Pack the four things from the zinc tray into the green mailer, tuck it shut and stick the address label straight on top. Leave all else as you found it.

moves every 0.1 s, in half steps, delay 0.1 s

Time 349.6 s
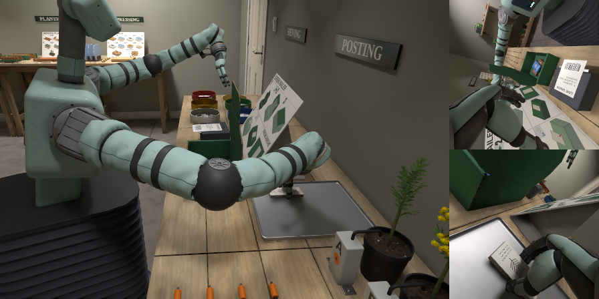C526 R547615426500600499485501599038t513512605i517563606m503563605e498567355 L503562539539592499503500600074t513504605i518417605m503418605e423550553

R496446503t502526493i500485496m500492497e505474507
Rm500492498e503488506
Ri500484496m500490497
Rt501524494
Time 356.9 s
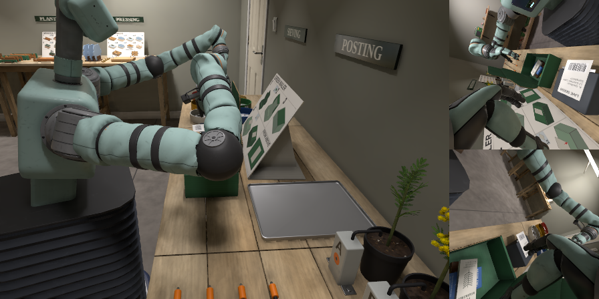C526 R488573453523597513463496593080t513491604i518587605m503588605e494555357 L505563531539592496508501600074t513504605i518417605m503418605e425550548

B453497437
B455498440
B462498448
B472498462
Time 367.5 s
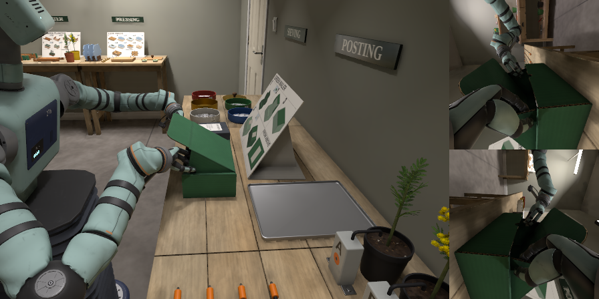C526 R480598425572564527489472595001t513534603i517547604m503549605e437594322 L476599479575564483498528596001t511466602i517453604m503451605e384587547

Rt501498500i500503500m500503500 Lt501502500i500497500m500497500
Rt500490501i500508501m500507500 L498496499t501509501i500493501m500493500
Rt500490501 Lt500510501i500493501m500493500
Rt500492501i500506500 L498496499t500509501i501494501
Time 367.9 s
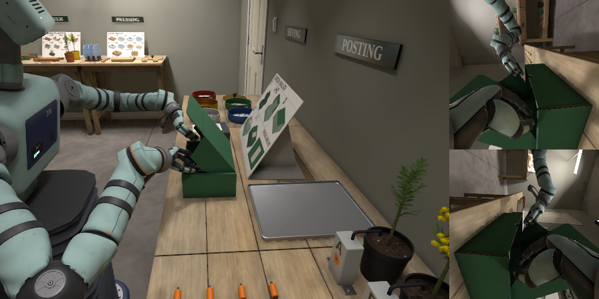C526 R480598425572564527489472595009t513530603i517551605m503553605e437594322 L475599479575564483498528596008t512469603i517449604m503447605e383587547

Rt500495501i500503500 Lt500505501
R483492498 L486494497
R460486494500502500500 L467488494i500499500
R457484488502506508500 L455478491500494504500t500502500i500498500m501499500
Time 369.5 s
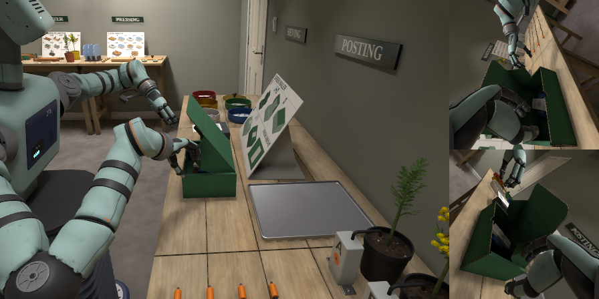C526 R480590412532593519545467583048t513509605i517570605m503570605e440584318 L456581470538592512439515578026t512480604i518441605m504441605e396561548

R533486497511520531500e518486517 L506462472498472524500
R531486496509520530500e517484516 L507462470498472524500
R530486498509520530500 L507462470498472524500
R532486499509520530500 L507464470497472523500
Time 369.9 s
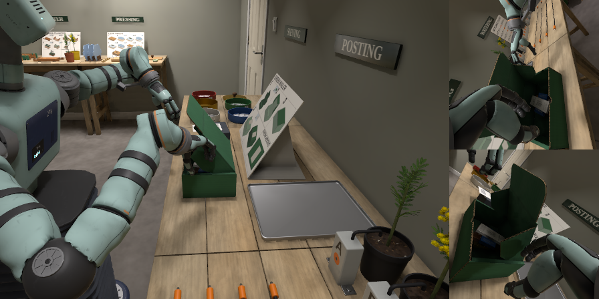C526 R487588413512597523564475573049t513509605i517570605m503570605e444581321 L457574464517597518422502562026t512480604i518441605m504441605e411550539

R534486500509520530500 L508464468497472523500
R533486502509520530500 L508464468498472524500
R530488503509520530500 L507466470498470524500
R529490502509522530500t500495500i500505500m500505500 L506466472497470523500
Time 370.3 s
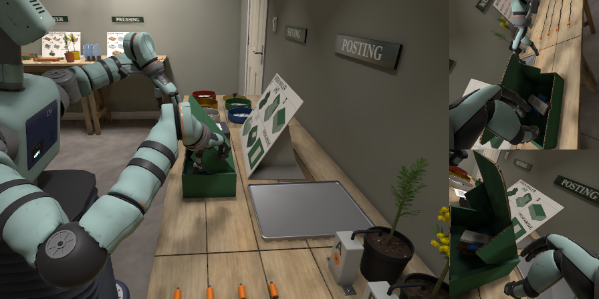C526 R494586413493595529579487560049t513509605i517570605m503570605e448577325 L459567457494598518411487544026t512480604i518441605m504441605e420538529

R527492505509522530500t500489500i500511500m500511500 L506468472497472523500
R524496511509520530500t500487500i500511500m500512500 L508468473498472524500
R521502516509520530500i500508500 L510468473498472524500
R519504519507520529500 L510468473498472524500
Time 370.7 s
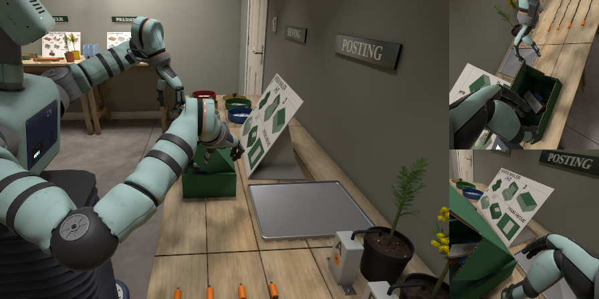C526 R500585414476589538588504547068t513499605i518580605m503580605e451573330 L460560451472595512408470524026t512480604i518441605m504441605e425527519

R519506524507520529500 L509466475497472523500
R518508526509520530500 L507470479499476520500
R516506525509520530500 L503476486499482515500
R516506525509522530500 L500484491498488508500
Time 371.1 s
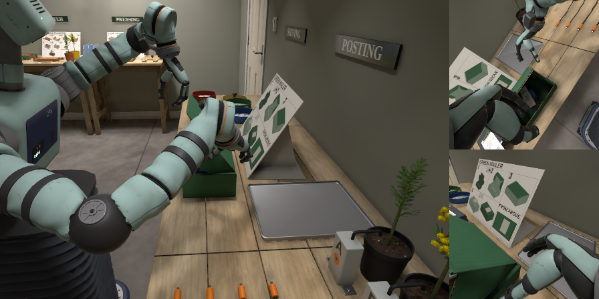C526 R505587419462579548591523534076t513494605i518584605m503583605e454572336 L462554445454589504412454505026t512480604i518441605m504441605e427519509

R515508526509522530500 L499492497498494504500
R514508524509520530500 L497496501
R514508524509520530500
R514508525509522530500
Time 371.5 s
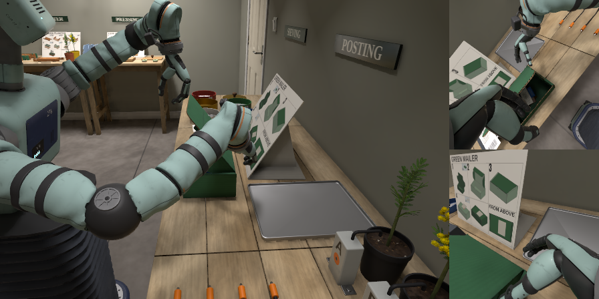C526 R509588425453565560588542522076t513494605i518584605m503583605e457571343 L463552444450586500414450501026t512480604i518441605m504441605e427517507

R514506525509522530500
R509506525509520530500
R504506527507520529500
R498504529507520529500
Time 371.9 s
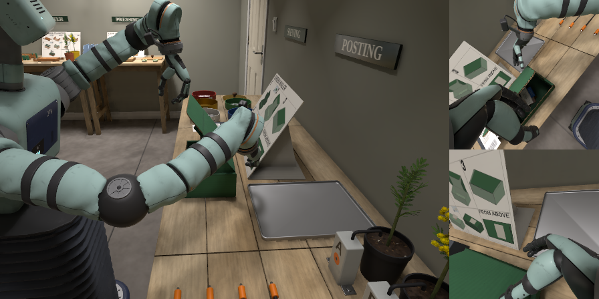C526 R512590431450549571578561513076t513494605i518584605m503583605e458571350 L462552444450586500414450501026t512480604i518441605m504441605e427517507

R491504529509520530500
R488504530509522530500
R488502530509522530500
R490502527507518529500
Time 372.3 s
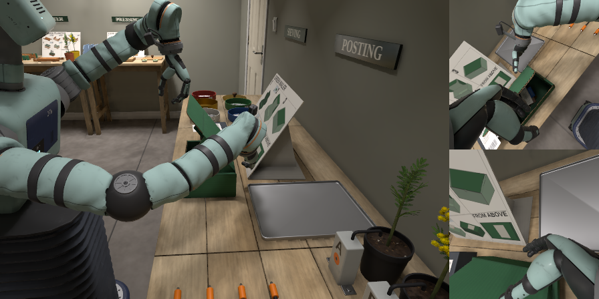C526 R511591438452533582563577506076t513494605i518584605m503583605e458572354 L462552444450586500414450501026t512480604i518441605m504441605e427517507

R489502524507516524500
R491500516505512516500
hold
hold
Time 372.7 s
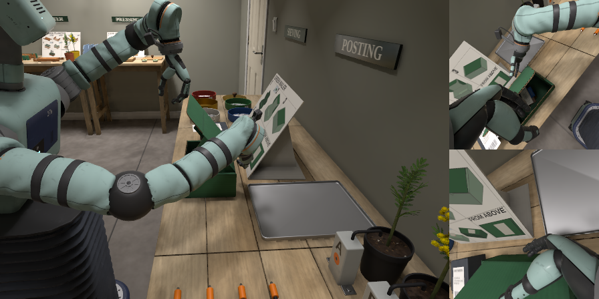C526 R510592443458520588549587503076t513494605i518584605m503583605e458574357 L463552444450586500414450501026t512480604i518441605m504441605e427517507

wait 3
L497498501
hold
L497498501
hold
hold
R490502497501500503500 L504504502
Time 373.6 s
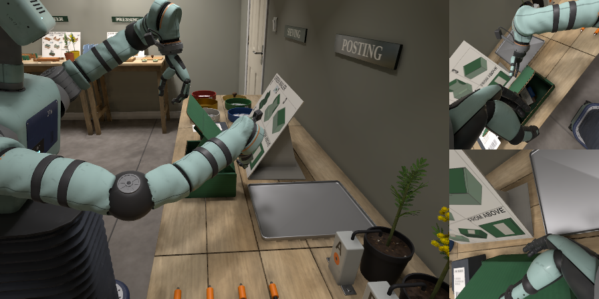C526 R510592443458520589548587503076t513494605i518584605m503583605e458574357 L462552444450586500414450501026t512480604i518441605m504441605e427517507

R486506497 L508510502
R486506497501502503500 L508512502
R488504498 L504512500501502498500
L495516497500502496500
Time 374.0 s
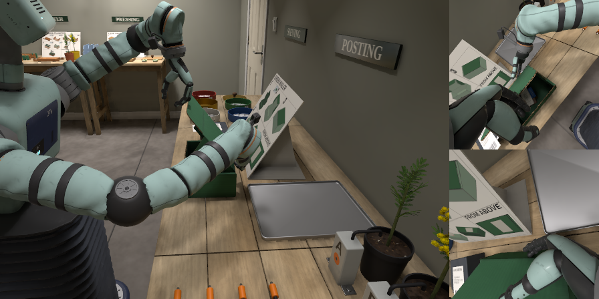C526 R508594443459519589547588503076t513494605i518584605m503583605e458576355 L464555444450586500414450501026t512480604i518441605m504441605e428519507

R494496499499498502500 L486520497500500491500e506520510
R493496501500498504500 L482524499501500485500e503526520
R493496501499500506500 L481528501499500481500e498522524
R495498502498500508500 L481534501499500481500m499495501e495520527
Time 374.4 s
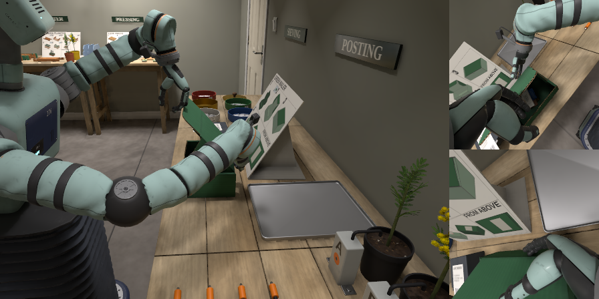C526 R507594443458518589545589503077t513495605i518584605m505585605e458576355 L462560444458591501409458501023t512480604i518441605m504446604e428522510

R494498503499500506500 L481538501501500482500m499492502e499526522
R496500503501500503500m497496501 L483544502500500487500m499490502e503528515
R498498504501500498500m495495501 L491546504499500490500m499486503e502526517
R498500504499500497500m495494501 L498550504499500493500m499483504e506532510
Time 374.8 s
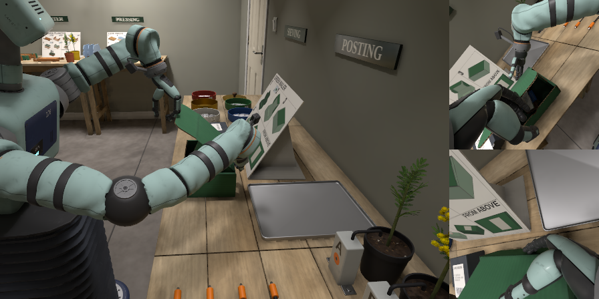C526 R507593442458517589544590503078t513495605i518584605m508588604e458576355 L458567443471596501404471502021t512480604i518441605m504451602e427526515

R498500504499498497500m494492501 L503552504500498491500m499481504e508534511
R496502503501498498500m493490502 L508552502500500491500m499480504e512542507
Rm495492501 L513546500500500491500m499485502e512538504
R495496502500500500500m496494501 L517542502499500493500
